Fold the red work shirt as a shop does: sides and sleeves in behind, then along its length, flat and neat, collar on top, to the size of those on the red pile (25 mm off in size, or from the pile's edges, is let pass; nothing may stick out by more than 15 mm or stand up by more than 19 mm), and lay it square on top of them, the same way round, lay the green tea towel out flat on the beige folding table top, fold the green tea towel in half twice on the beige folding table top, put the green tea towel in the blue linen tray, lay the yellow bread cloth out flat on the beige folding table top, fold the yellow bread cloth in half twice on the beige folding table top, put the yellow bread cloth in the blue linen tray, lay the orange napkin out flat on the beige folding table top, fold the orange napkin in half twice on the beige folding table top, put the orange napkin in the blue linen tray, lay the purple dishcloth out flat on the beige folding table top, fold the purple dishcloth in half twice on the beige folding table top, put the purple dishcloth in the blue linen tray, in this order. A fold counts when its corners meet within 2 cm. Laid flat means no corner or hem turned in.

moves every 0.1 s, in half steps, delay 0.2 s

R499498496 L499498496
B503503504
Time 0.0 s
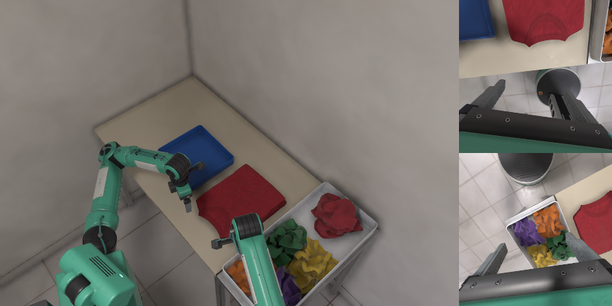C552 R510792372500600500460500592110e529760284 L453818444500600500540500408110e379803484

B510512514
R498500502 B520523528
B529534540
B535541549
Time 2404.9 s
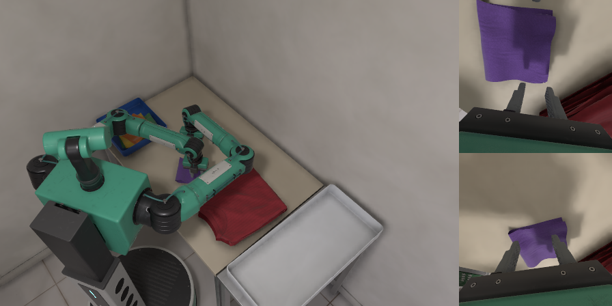C552 R450868541494596471599501484059e509806482 L459870505501600500599499484038e372810538

hold
R494498499502498500503 L492498501502500500500
R490500499504498499494 L484498502506498499504
R484500498506498499500 L473498506510496499500
R478502499510498499495 L463498509514494496507
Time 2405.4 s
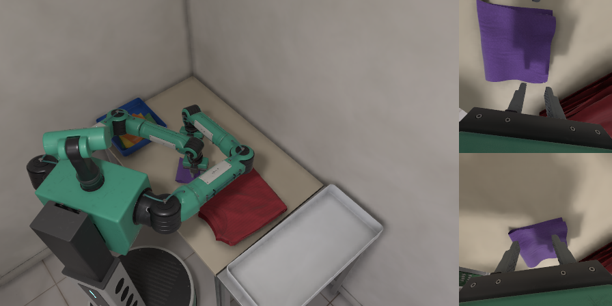C552 R450868541495596472599501485062e509806482 L459870505500600500599500484035e372810538

R472502500514498498500 L453498512518490496500
R467504498516498498496 L448500515520490497500
R467506496516498498500 L448502515520490497500
R467510496516496498500 L450508517518490498500
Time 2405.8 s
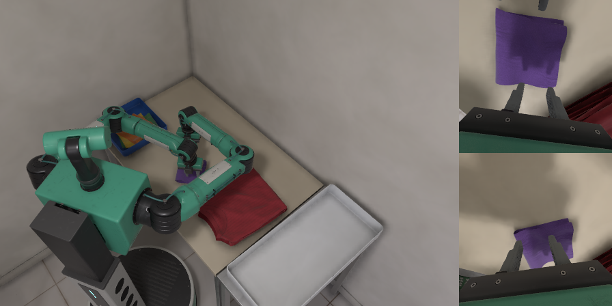C552 R446868541496598478599501486048e508806482 L452870507502600510599499489042e367808541

R467512494516496498500 L450510519514492498500
R467516492516496498500 L450512519512494498505
R471516494516498498500 L454514516510496499500
R475514493514498498500 L461514513508496499497
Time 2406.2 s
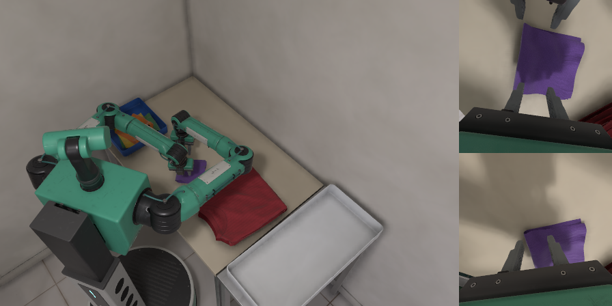C552 R440871540498599490599501488044e508807483 L442871511503597522600498495042e360806544

R483508494510498499500 L473510510506498499500
R489504495506498499500 L483504506504498499500
L490500501
hold
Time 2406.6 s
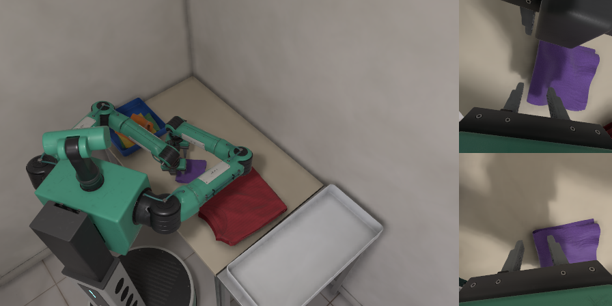C552 R435874539499600499600501490044e508809483 L434874514504596528600497498044e354807546

hold
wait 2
R500500498500500498500 L500500498
R500502498 L500502500500500498500
R500506498499500496500 L502506500499500496500
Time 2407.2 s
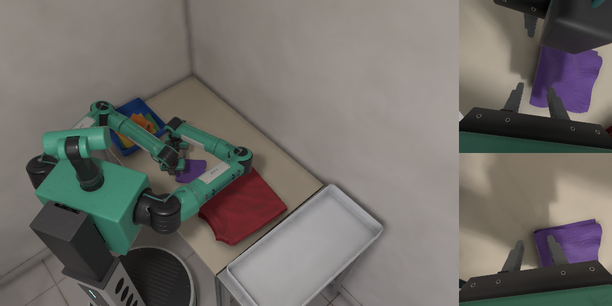C552 R434874539499600500600501491044e507809483 L433874515503596529600497498044e353807546

R502508498499500492500 L502510498501500494500
R502512498501500492500 L502512498501500492500
R502512498501500494500 L500512498
R502514498 L500512500499500496500
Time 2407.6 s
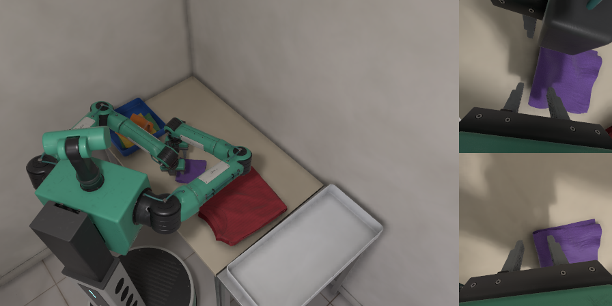C552 R435876539503600499600497491044e506809483 L434876515506596529600495498044e352808546

R500514498 L502512500
R500514498 L500512500
R498510500 L498510498
R500506500 L498506498
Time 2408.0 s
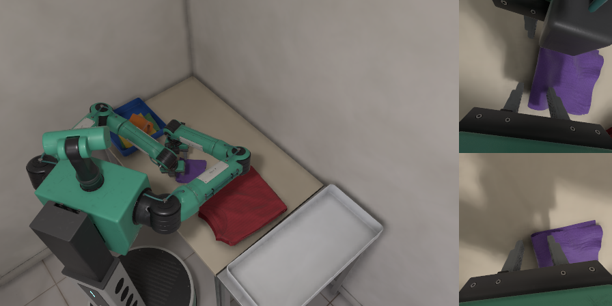C552 R435879539505600500599495491044e506810484 L434879515509595529600491498044e351810546

R498502498 L498504498
hold
hold
hold
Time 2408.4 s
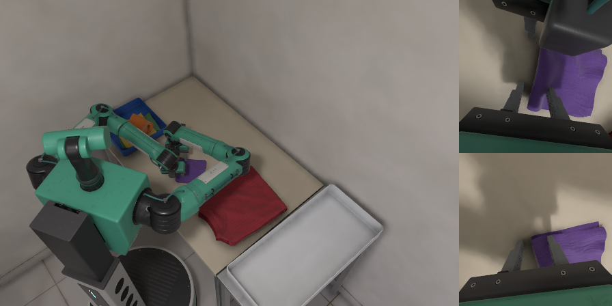C552 R435881539505600500599495491044e506811484 L434880515509595529600491498044e351811546

R500500500
R500502500 L500500500
R498502498 L500502500
R498502498
R498504498 L498502498
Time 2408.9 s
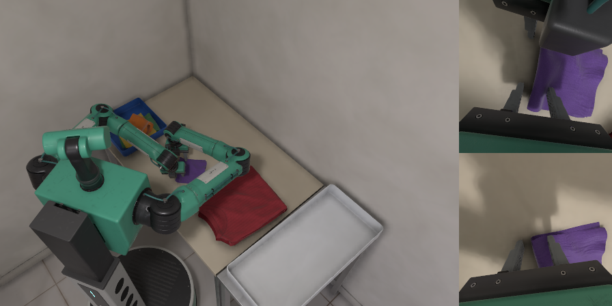C552 R435881539505600500599495491044e505811484 L434881515509595529600491498044e351811546

R500504498 L498502500
R500502498 L498502500
R500502498 L500502500
R498504498 L500502500
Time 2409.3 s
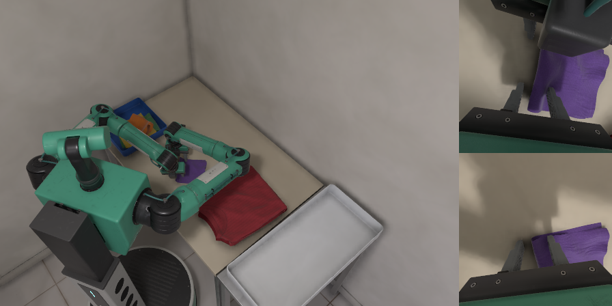C552 R435882539505600500599495491044e505812484 L434881515509595529600491498044e351811546

R498504498 L500502500
R498502498 L498504500
R500504498
L498502500
hold
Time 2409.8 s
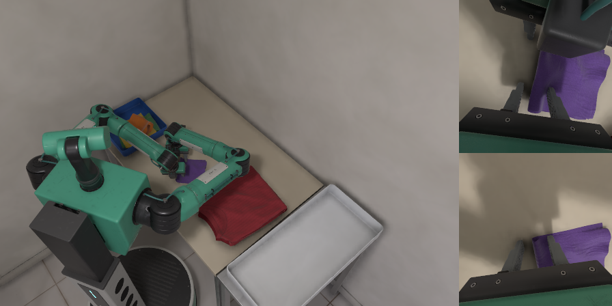C552 R435883539505600500599495491044e505812483 L434882515509595529600492498044e351811546

hold
R500502498500500500500 L498502500501500504500
R500502498499500504500 L498500500501500510500
L498500500501500510500
R500502498500500502500 L500500498
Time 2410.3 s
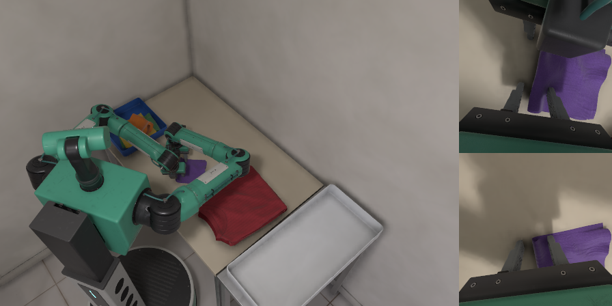C552 R435883539504600500599496491044e505812483 L434882515507596529600494498044e352811546

L500502500
L498504500
R500504498500500500497 L500502500500500500497
R502504498500500500507
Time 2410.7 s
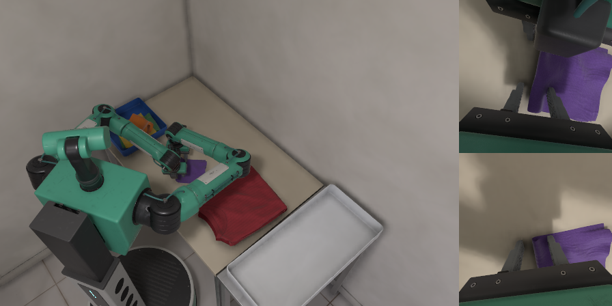C552 R435883539503600500600497491044e506813483 L434882516504596529600497498044e354811545

R502504498500500500496 L502504500500500500496
R504504499 L504504499
R506502499500500500492 L504502499500500502497
hold
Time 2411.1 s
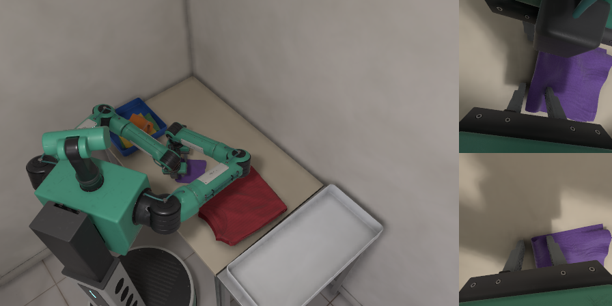C552 R436883539503600499600497491037e506813483 L435882516504596529600497498036e354811545

R504504497500502500497 L502504500500500500496
R506504497 L504504499
R506502497500500500496 L504502499500500500497
hold
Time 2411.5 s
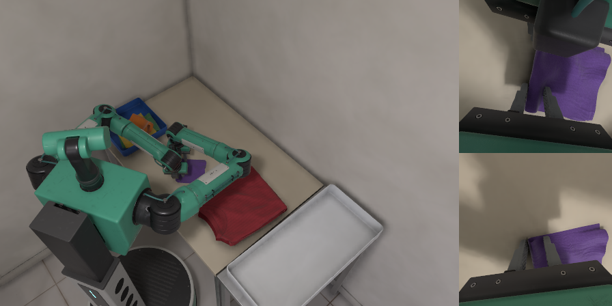C552 R437883539503600499599497490030e506812482 L435882516504596529600497498029e355811545

R504504499500500500497 L504504497500500500496
R506504499 L504504497
R506504497500500500496 L504502497500500500497
R506502497 L504502499
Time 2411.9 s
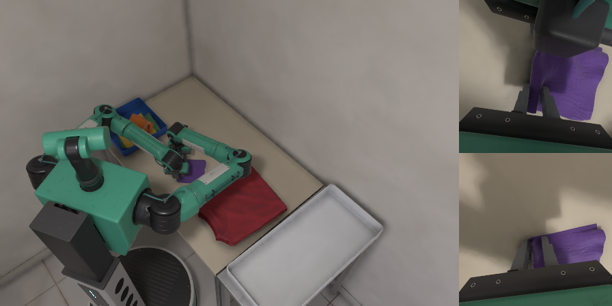C552 R438883539503600499599496491023e507812482 L436882516504596529600497498022e356811545

R504504497502500498496 L504504499500500500496
R504504499 L504504499
R504502497500500498495 L504502497500500500495
R506504497500500498500 L504502499
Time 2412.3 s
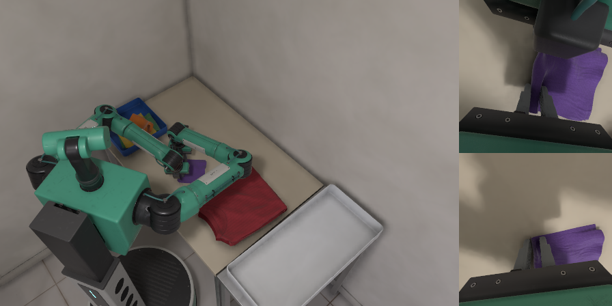C552 R438883539504600500599496491016e507812482 L437882516504596529600497498017e356811544

R506504497500500498500 L504504499
hold
hold
hold
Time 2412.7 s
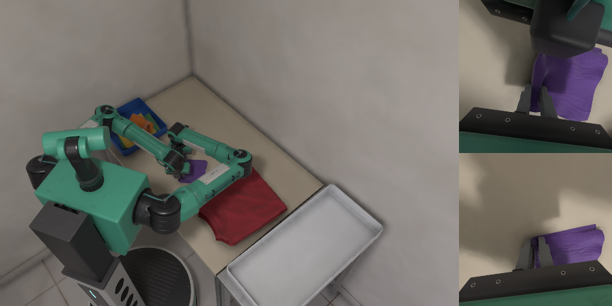C552 R439883539505600499599495491012e508812482 L438882516504596529600497498016e357811544

R500502500 L498502498
hold
R500500498 L500500498
hold
hold
hold
R498498498 L498498498
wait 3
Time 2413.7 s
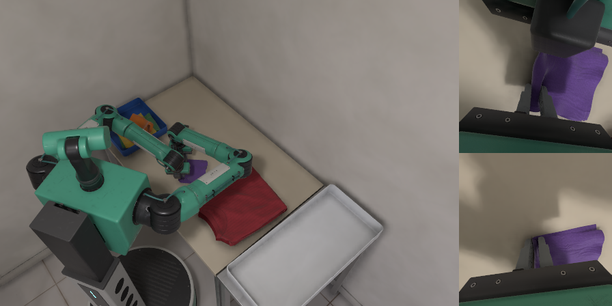C552 R439883539505600499599495491012e508812482 L438882515504596529600497498016e357811544

hold
L500500498500500500505
R500498498500500500497
R500498500500500502500 L498498500500500500504
R500496500501500504500 L498496500
R498496498501500504497 L498496498500500500492
R498496498501500506500 L500496498
